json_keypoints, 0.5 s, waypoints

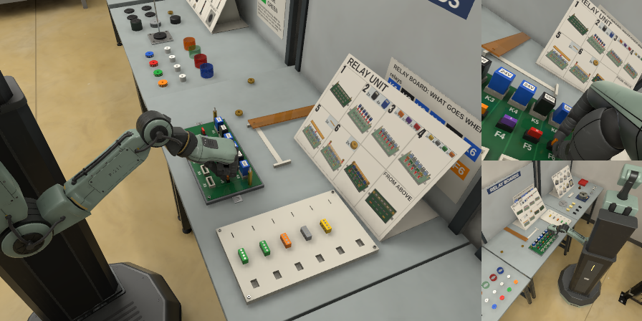R 139 486 40, 7 16 -99, 44 88 17, 0, tips 17 49 148, 22 66 150, 8 54 76, -13 51 68. Base. Camera 718 96 784, -56 43 -71, 61 79 -1
{"arm": {"points": [130.5, 467.5, 158.3, 134.3, 477.5, 38.3, 143.0, 495.1, 41.7], "thumb": [17.0, 49.1, 147.6], "index": [22.0, 65.6, 149.9], "middle": [8.1, 54.1, 75.5], "ring": [-13.4, 51.2, 67.9]}, "base": [0.0, 0.0, 0.000]}

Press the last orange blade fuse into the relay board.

{"arm": {"points": [133.8, 471.9, 158.9, 135.9, 477.8, 38.7, 144.7, 495.6, 41.3], "thumb": [26.1, 73.1, 137.6], "index": [27.3, 39.5, 137.7], "middle": [8.1, 54.1, 75.4], "ring": [-13.4, 52.2, 66.9]}, "base": [0.1, -0.1, 0.000]}
